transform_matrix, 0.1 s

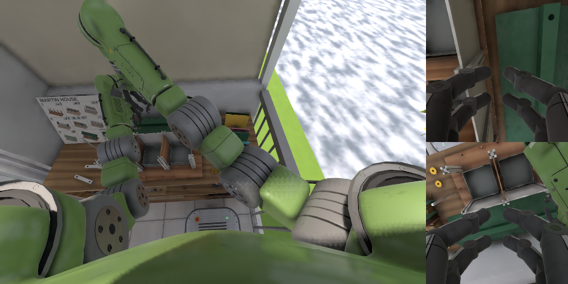R 509 235 428, 0 0 -100, 25 97 0, 13, tips 18 -15 147, 18 15 147, -18 14 146, -18 -14 147. L 603 400 198, -1 3 -100, 99 -11 -2, 13, tips 19 14 147, 18 -14 147, -18 -15 147, -18 15 146. Base. Camera 101 0 830, 50 -3 -87, -5 -100 0
right matrix: -0.967 0.254 -0.002 0.509 0.254 0.967 0.003 0.235 0.002 0.002 -1.000 0.428; gripper: 0.013; thumb: 0.018 -0.015 0.147; index: 0.018 0.015 0.147; middle: -0.018 0.014 0.146; ring: -0.018 -0.014 0.147
left matrix: 0.112 0.994 -0.012 0.603 0.993 -0.111 0.032 0.400 0.031 -0.015 -0.999 0.198; gripper: 0.013; thumb: 0.019 0.014 0.147; index: 0.018 -0.014 0.147; middle: -0.018 -0.015 0.147; ring: -0.018 0.015 0.146
base: 0.000 0.000 0.000

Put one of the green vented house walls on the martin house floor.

right matrix: -0.967 0.254 -0.003 0.509 0.254 0.967 0.002 0.235 0.004 0.001 -1.000 0.428
left matrix: 0.121 0.993 0.015 0.630 0.992 -0.121 0.035 0.390 0.037 0.011 -0.999 0.158; index: 0.018 -0.015 0.147; ring: -0.018 0.014 0.146
